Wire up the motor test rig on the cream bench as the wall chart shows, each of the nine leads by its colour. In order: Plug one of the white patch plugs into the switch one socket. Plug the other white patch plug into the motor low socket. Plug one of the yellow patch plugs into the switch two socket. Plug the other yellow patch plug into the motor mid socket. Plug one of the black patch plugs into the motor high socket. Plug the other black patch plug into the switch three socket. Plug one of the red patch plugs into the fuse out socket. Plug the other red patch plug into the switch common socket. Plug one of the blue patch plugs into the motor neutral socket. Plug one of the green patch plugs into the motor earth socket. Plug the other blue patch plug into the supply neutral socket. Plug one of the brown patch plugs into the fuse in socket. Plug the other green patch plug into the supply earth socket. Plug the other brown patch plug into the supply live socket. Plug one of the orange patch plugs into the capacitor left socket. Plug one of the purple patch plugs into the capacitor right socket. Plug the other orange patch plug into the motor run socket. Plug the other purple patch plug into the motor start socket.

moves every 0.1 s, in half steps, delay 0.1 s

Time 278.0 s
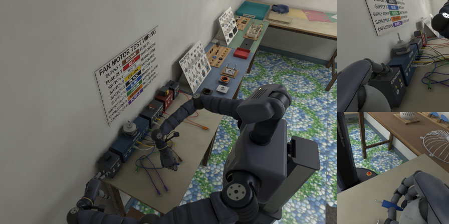C545 R517778424541590513516507402001t518534606i518556608m507544567r490542559l479540554e548712488 L431753378536580548513547413096t515512623i521394624m504394625r487393622l472396602e488712318

R516492543506466500500
R517490547506466500500
R519492551504468502500
R519492557506468503500
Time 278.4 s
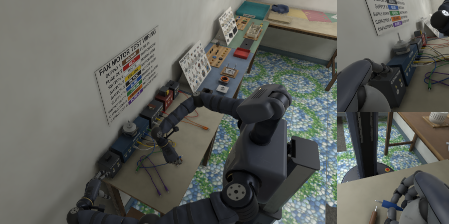C545 R520777434534590526541511409001t518534606i519556608m507544567r490542560l478540555e548708489 L431753378536580548513547413096t515512623i521394624m504394625r487393622l472396602e488712318

R519494563506466503500
R517494564504466502500
R516494565506468503500
R516494565506466503500
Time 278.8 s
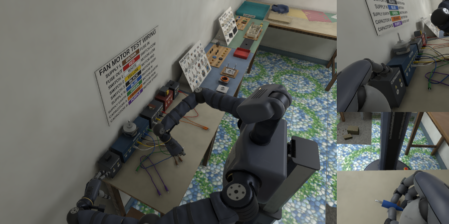C545 R523775448524590537562515423001t518534606i519556608m507544567r490542560l478540555e550705493 L431753378536580548513547413096t515512623i521394624m504394625r487393622l472396602e488712318

R516496568506466503500
R514498567504468504500
R513498565503468503500
R513500565503466503500
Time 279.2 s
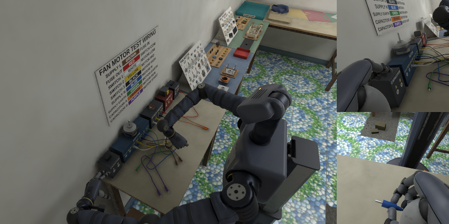C545 R526775463511589544578519441001t518534606i519556608m507544567r490542560l478540555e555701498 L431753378536580548513547413096t515512623i521394624m504394625r487393622l472396602e488712318

R511500564504466504500
R509500567503468506500
R506500569503468506500
R503500572503466506500
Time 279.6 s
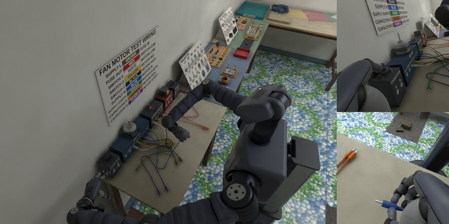C545 R527775478496588546590523463001t518534606i519556608m507544567r490542560l478540555e561697504 L431753378536580548513547413096t515512623i521394624m504394625r487393622l472396602e488712318

R501500574503466506500
R500500578503468506500
R498502579501468507500
R496502576501466507500e538480519
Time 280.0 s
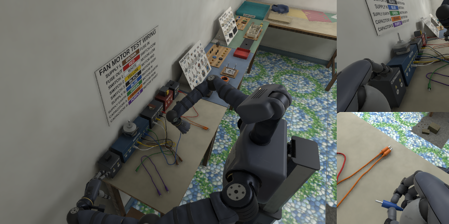C545 R527775495481587545595528487001t518534606i519556608m507544567r490542560l478540555e569694509 L431753378536580548513547413096t515512623i521394624m504394625r487393622l472396602e488712318

R496502573500466506500t501502500
R493502571500466506500t501502499
R492502566501468504500
R492504561501468504500t500503499
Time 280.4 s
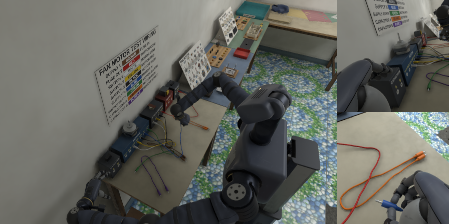C545 R524775511466586538594532512001t518534607i519556608m507544567r490542560l478540555e578690513 L431753378536580548513547413096t515512623i521394624m504394625r487393622l472396602e488712318

R490504559498466504500i501496498m500500499r500500499l500500499
R489502555500466503500
R488500551500466503500
R486502549500466503500
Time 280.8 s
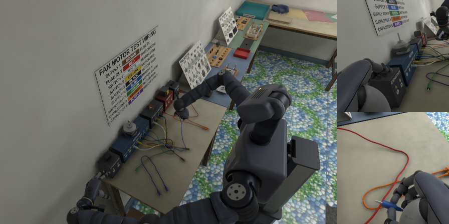C545 R522776523456585527587534535001t518534607i519555608m507544566r490542559l478540554e586689515 L431753378536580548513547413096t515512623i521394624m504394625r487393622l472396602e488712318

R486504549500466503500i500497498
R486508546500466503500m500500501
R486510544499468501500i500496498
R486510541499468501500t501504498m500500499
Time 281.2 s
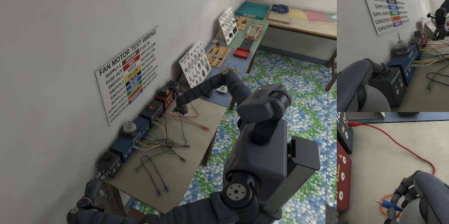C545 R518778533449585514575536556001t518534607i519555608m507544567r490542559l478540554e591689516 L431753378536580548513547413096t515512623i521394624m504394625r487393622l472396602e488712318

R485510539500466503500t501505498r500500499l500501499
R485512539499466501500i501495497m500500497r500501498l500501498
R485512536499468501500t500506497e500498500
R484510529499470501500m500501498r500501498
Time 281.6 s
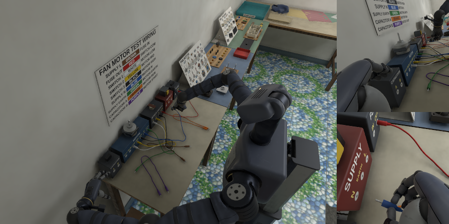C545 R514780541446584500558537572001t518534607i519555608m507544565r490542558l478541552e593689517 L431753378536580548513547413096t515512623i521394624m504394625r487393622l472396602e488712318

R484508521500474500500i501494497
R488508514501482501500l500500499
R493506510501490501500t501504499i501495498
R497502506500494500500t500503499i500497498m500499501r500500501l501500501
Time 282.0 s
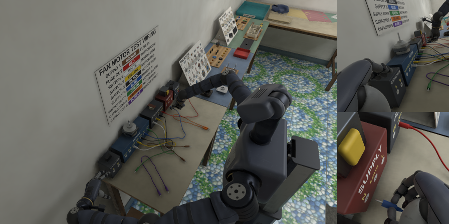C545 R511782545446584490545538581001t518534606i519555608m507545563r490543556l478541551e592690517 L431753378536580548513547413096t515512623i521394624m504394625r487393622l472396602e488712318

R499500501500498500500m500499502r500499502l501499502
Ri501497498m500499503r500499503
Rl500499502
hold
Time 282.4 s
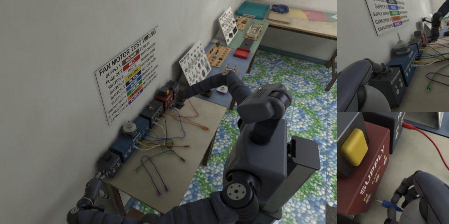C545 R511782546447584490543538582001t518534607i519556608m507544566r490542559l479540553e592690516 L431753378536580548513547413096t515512623i521394624m504394625r487393622l472396602e488712318

R497496500499500499500
R494494500497500497500
R494492500499500496500
R494494500499500496500m500500501
